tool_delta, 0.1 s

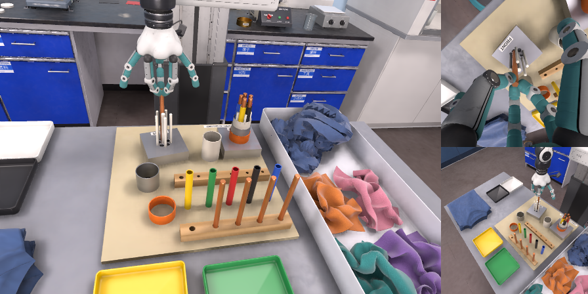R -109 345 629, 1 100 -3, 21 -3 -98, 6, tips 0 -10 147, 89 -29 145, 7 10 146, -6 9 146, -89 -29 145. Camera 548, 7 63 77, 99 -11 0

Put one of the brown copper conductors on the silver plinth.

R499500505500500500494t502513492i500500500m488487489r510491492l500500500
